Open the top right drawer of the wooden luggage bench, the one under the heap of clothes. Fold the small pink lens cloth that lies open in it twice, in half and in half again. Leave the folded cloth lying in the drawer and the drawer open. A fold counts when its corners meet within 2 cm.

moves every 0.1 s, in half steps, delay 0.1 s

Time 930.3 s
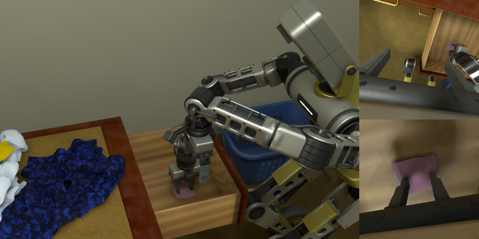C539 R513812534500600500592500538042e536742601 L517719472500600500468500595110e583676445

R500468500500500500507
R497446500
R499430501500500500522
R497414503
R496404504501500499517
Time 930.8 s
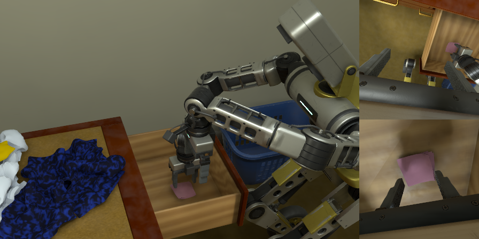C539 R513798535499600500592500538069e534736604 L517719472500600500468500595110e583676445

R494404506e486454505
R496414504500500500504e489456508
R497442503
R499468501
R499486501
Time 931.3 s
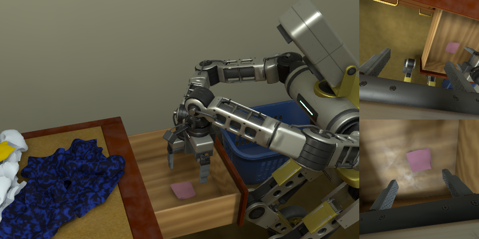C539 R512778536499600500592501538090e531728605 L517719472500600500468500595110e583676445

hold
hold
hold
R497496511
R492488524499500499506
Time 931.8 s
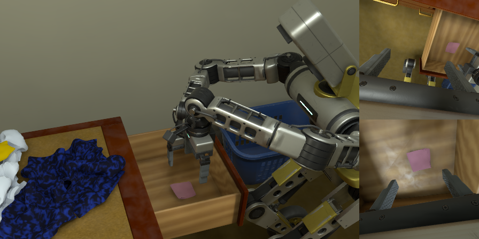C539 R511775537500600501592500538090e531727606 L517719472500600500468500595110e583676445

R486476544
R482468559500500500503
R480466566
R480470560
R486478544
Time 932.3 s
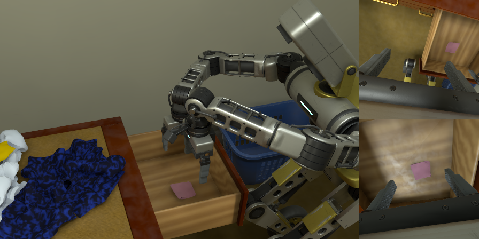C539 R506768552500600500592500538099e534723618 L517719472500600500468500595110e583676445

R492488524
R497496508
hold
R500500500
hold
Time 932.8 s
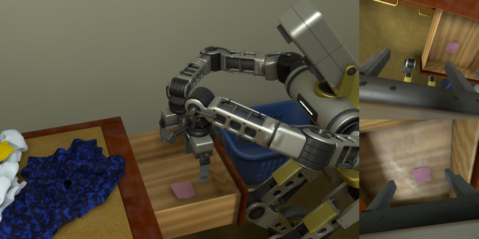C539 R505766555500600500592500538099e535722620 L517719472500600500468500595110e583676445

hold
R500500500
hold
hold
hold
